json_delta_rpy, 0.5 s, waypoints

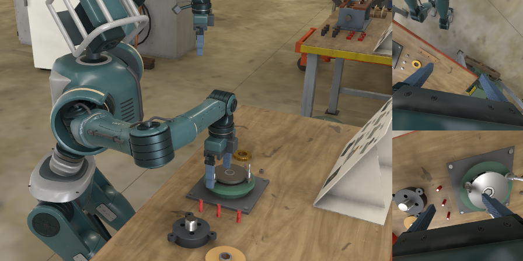R 398 -197 99, 0 0 -100, 38 93 0, 110. L 326 328 295, 0 0 -100, 0 100 0, 110. Base. Camera 371 -1418 822, -3 90 -44, 100 4 2

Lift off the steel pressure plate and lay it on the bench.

{"right": {"position": {"x": 30.1, "y": 71.7, "z": -19.8}, "rotation": {"roll": 0.0, "pitch": -0.2, "yaw": 0.0}}, "left": {"position": {"x": 0.0, "y": 0.0, "z": -0.4}, "rotation": {"roll": -0.1, "pitch": 0.0, "yaw": 0.0}}}
